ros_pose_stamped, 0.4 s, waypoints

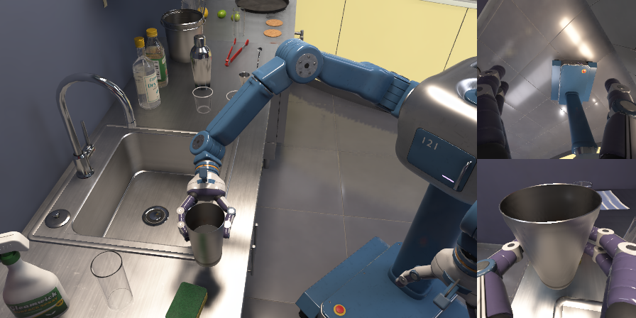R 751 -204 144, 57 78 -26, 81 -59 0, 70, tips 0 -46 145, 12 41 146, -12 40 146. L 547 225 204, 0 0 -100, 0 -100 0, 126, tips 0 75 145, 12 -74 147, -12 -74 147. Camera 1025 277 837, -46 -60 -65, -80 60 0
right_pose: {position: {x: 0.7511, y: -0.2038, z: 0.1436}, orientation: {x: -0.706, y: -0.361, z: -0.543, w: 0.277}}
right_gripper: {position: 0.0696}
right_thumb: {thumb_x: 0.0000, thumb_y: -0.0464, thumb_z: 0.1453}
right_index: {index_x: 0.0115, index_y: 0.0409, index_z: 0.1465}
right_middle: {middle_x: -0.0115, middle_y: 0.0397, middle_z: 0.1465}
left_pose: {position: {x: 0.5469, y: 0.2247, z: 0.2036}, orientation: {x: 1.000, y: 0.000, z: -0.002, w: 0.000}}
left_gripper: {position: 0.1261}
left_thumb: {thumb_x: 0.0000, thumb_y: 0.0752, thumb_z: 0.1454}
left_index: {index_x: 0.0115, index_y: -0.0741, index_z: 0.1465}
left_middle: {middle_x: -0.0115, middle_y: -0.0741, middle_z: 0.1465}

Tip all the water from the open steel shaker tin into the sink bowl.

right_pose: {position: {x: 0.7269, y: -0.3036, z: 0.1396}, orientation: {x: -0.725, y: -0.323, z: -0.555, w: 0.248}}
right_gripper: {position: 0.0547}
right_thumb: {thumb_x: 0.0000, thumb_y: -0.0180, thumb_z: 0.1405}
right_index: {index_x: 0.0115, index_y: 0.0190, index_z: 0.1426}
right_middle: {middle_x: -0.0115, middle_y: 0.0189, middle_z: 0.1425}
left_pose: {position: {x: 0.5464, y: 0.2248, z: 0.2039}, orientation: {x: 1.000, y: 0.000, z: -0.001, w: 0.000}}
